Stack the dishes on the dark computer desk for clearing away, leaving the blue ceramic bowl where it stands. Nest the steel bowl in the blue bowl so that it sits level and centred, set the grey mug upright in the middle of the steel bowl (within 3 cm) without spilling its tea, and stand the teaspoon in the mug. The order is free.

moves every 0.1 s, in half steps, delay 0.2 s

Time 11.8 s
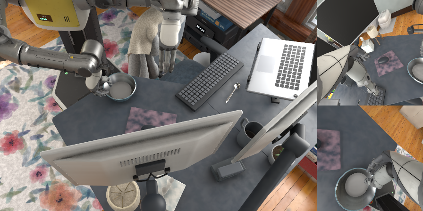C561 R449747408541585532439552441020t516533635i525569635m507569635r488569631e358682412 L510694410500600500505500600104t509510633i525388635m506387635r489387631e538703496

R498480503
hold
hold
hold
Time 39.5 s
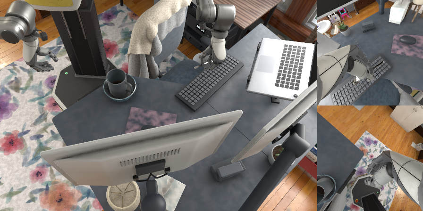C561 R399708411541586532438552441020t516533635i525569635m507569635r488569631e309644408 L553724427457589514458467584000t519456622i519442623m507453576r489456567e535666526

Re503498500 L412446489507524532500e508480461
L407454486506524533500e507482459
L404464483506526533500e506482453
L401476481506526536500e507482446
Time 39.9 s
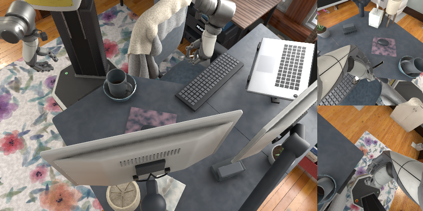C561 R399708411541586532438552441020t516533635i525569635m507569635r488569631e309644408 L536712427444579525478457588000t519456622i519442623m507453576r489456567e536664521

L400486478506526536500e506482436
L400494475506528536500e504476429
L400502478506526536500e503482424
L406508480503526537500
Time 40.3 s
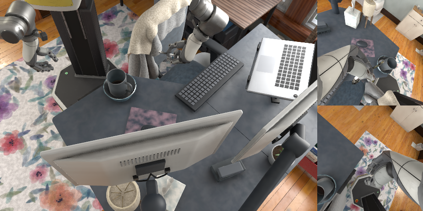C561 R399708411541586532438552441020t516533635i525569635m507569635r488569631e309644408 L512704423432560542511451586000t519456622i519442623m507453576r489456567e537661511

L410516482503526537500
L410520482504524535500
L410522482504524535500
L408526484504526535500
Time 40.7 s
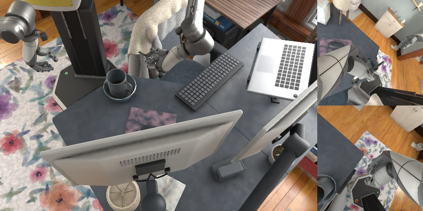C561 R399708411541586532438552441020t516533635i525569635m507569635r488569631e309644408 L492705419430538560542454578000t519456622i519442623m507453576r489456567e537662495

L408528484504526535500
L414528486504524535500
L424528490505522531500
L441522493504518522500
